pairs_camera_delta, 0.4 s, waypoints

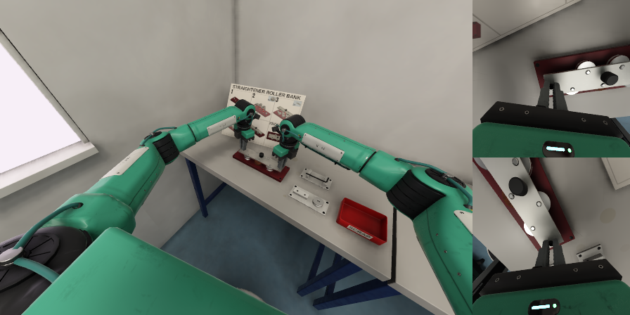R 208 35 725, 0 73 69, 82 -39 41, 9. L 36 -54 821, 0 73 69, 54 58 -61, 8. Base. Camera 577, 0 -73 -68

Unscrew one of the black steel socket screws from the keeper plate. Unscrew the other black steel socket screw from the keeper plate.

R: position x=-2 y=-1 z=+0 rotation rx=-0.2 ry=-39.7 rz=-37.3 grip=-9 | L: position x=+1 y=+0 z=-1 rotation rx=+0.0 ry=-39.5 rz=-37.2 grip=-8 | base forward=+0 left=+0 turn_left=+0.1
